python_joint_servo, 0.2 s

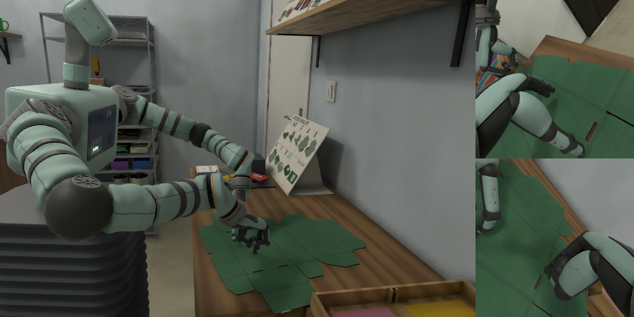R joints 58 64 -64 111 55 -61 73, 536 -199 852, 7 2 -100, 96 28 8, 0, tips 18 37 68, 14 40 104, 5 37 63. L joints 71 27 -66 80 102 -65 -13, 488 -51 831, 0 3 -100, -2 100 3, 81, tips 13 10 103, 18 -88 105, 3 -90 105. Torso joints 230. Camera 490 -896 1276, 0 96 -27, 100 1 2
right.servo_j([1.012, 1.124, -1.110, 1.932, 0.963, -1.065, 1.274])
right.gripper.move(0.000)
right.move_thumb(0.018, 0.037, 0.068)
right.move_index(0.014, 0.040, 0.104)
right.move_middle(0.005, 0.037, 0.063)
left.servo_j([1.239, 0.475, -1.152, 1.401, 1.781, -1.131, -0.221])
left.gripper.move(0.081)
left.move_thumb(0.013, 0.010, 0.103)
left.move_index(0.018, -0.088, 0.105)
left.move_middle(0.003, -0.090, 0.105)
torso.move(0.230)

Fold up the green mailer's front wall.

right.servo_j([1.025, 1.060, -1.098, 1.818, 0.919, -1.029, 1.254])
right.move_thumb(0.017, 0.037, 0.067)
right.move_middle(0.005, 0.037, 0.062)
left.servo_j([1.238, 0.475, -1.151, 1.401, 1.782, -1.131, -0.222])
left.move_index(0.018, -0.090, 0.104)
left.move_middle(0.003, -0.089, 0.105)
